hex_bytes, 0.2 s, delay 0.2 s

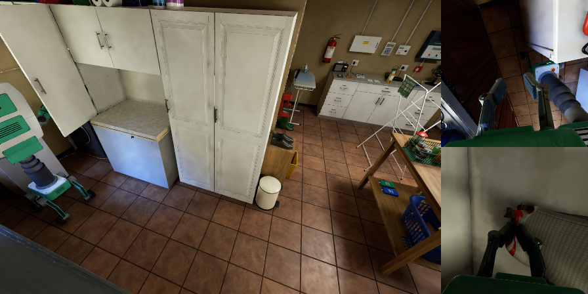R -1644 1102 2402, 22 77 60, -27 64 -72, 4. L -2338 1068 1217, 0 100 0, 35 0 94, 36. Base. Camera 2028, 1 63 78, 100 -2 0

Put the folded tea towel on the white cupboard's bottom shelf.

8017F9805800800800FFF800800800800800800B148055B7804
